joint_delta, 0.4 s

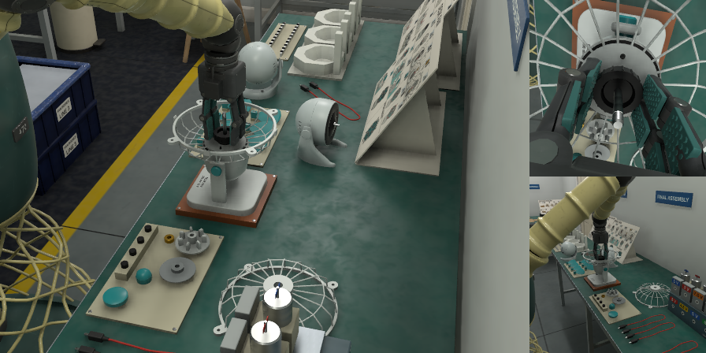R joints 132 15 55 112 125 60 -1, 603 71 166, 0 0 -100, 97 -25 0, 45. Torso joints 529. Base. Camera 858 -1042 844, -13 81 -57, 99 15 -1

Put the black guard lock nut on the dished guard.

R543468449500556453783490 B500500500
